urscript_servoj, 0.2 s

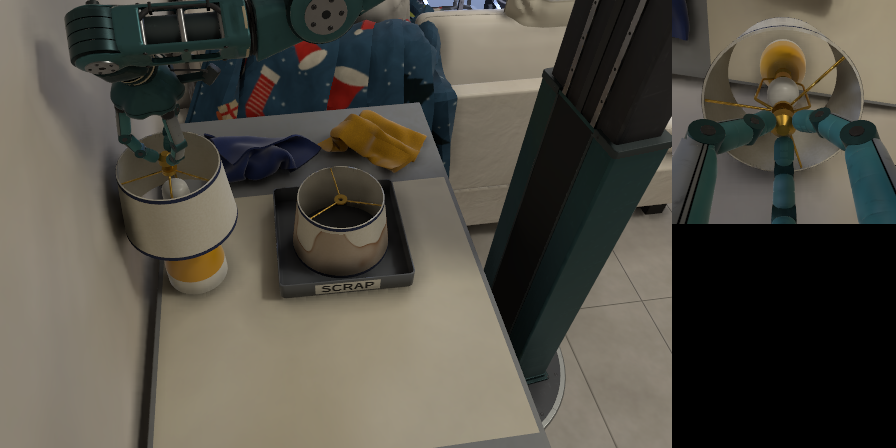R joints 0 56 38 -37 -111 -70, 613 -60 308, 1 1 -100, 47 88 1, 18, tips 0 -17 152, 15 9 153, -15 8 152. Torso joints 844. Base. Camera 544 673 921, -18 -64 -75, -96 27 0
servoj([-0.0004, 0.9742, 0.6686, -0.6424, -1.9331, -1.2194])
rq_move(224)
set_thumb([0.000, -0.017, 0.152])
set_index([0.015, 0.009, 0.153])
set_middle([-0.015, 0.008, 0.152])
set_torso([0.844])
set_base([0.000, 0.000, 0.0000])

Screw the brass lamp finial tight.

servoj([-0.0153, 0.8686, 0.9057, -0.7146, -1.8818, -1.5220])
set_thumb([0.000, -0.018, 0.153])
set_index([0.015, 0.008, 0.153])
set_middle([-0.014, 0.009, 0.153])
